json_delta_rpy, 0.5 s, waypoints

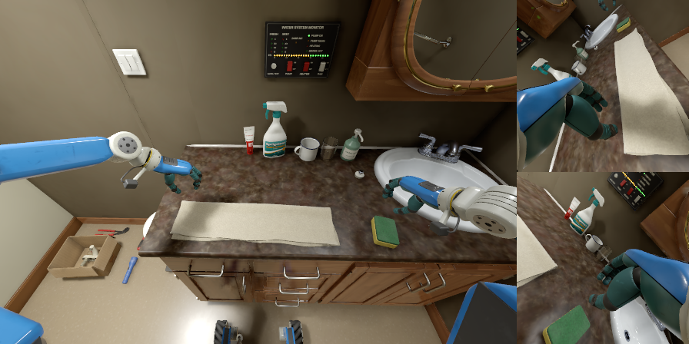R 466 -389 984, 21 5 -98, 95 21 22, 33, tips 15 23 124, 21 70 126, 4 71 125. L 549 237 948, 1 -2 -100, -39 92 -2, 40, tips 15 -19 124, 21 -75 125, 4 -74 125. Base. Head 0 46. Camera 134 -1 1451, 70 0 -72, 0 -100 0

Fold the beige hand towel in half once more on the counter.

{"right": {"position": {"x": 2.9, "y": -12.6, "z": 7.4}, "rotation": {"roll": 0.0, "pitch": 0.4, "yaw": -0.9}, "thumb": {"thumb_x": 0.2, "thumb_y": -0.5, "thumb_z": 0.5}, "index": {"index_x": -0.1, "index_y": 0.1, "index_z": 0.1}}, "left": {"position": {"x": 4.9, "y": -5.2, "z": 3.6}, "rotation": {"roll": 1.0, "pitch": 0.6, "yaw": -3.5}, "grip": 0.43, "thumb": {"thumb_x": -0.1, "thumb_y": -0.2, "thumb_z": 0.0}, "index": {"index_x": -0.5, "index_y": -0.3, "index_z": 0.4}, "middle": {"middle_x": 0.0, "middle_y": -0.1, "middle_z": 0.1}}}
